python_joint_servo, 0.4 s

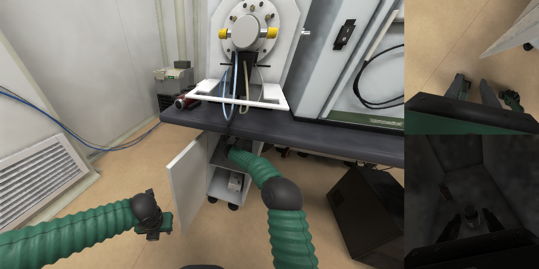R joints 4 48 18 70 -77 32 81, 799 -210 51, 76 -28 -59, -35 -94 0, 56. L joints 89 37 118 138 -45 60 60, 340 156 28, 16 1 -99, 8 -100 0, 42. Torso joints 21. Base. Head 0 34. Camera 121 0 637, 82 0 -57, 0 -100 0
right.servo_j([0.066, 0.846, 0.313, 1.214, -1.349, 0.555, 1.417])
right.gripper.move(0.056)
left.servo_j([1.545, 0.637, 2.051, 2.416, -0.779, 1.047, 1.049])
left.gripper.move(0.042)
torso.move(0.021)
base.move(0.000, 0.000, 0.000)
head.move(-0.001, 0.600)

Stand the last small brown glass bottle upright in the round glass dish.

right.servo_j([0.068, 0.890, 0.313, 1.158, -1.342, 0.549, 1.391])
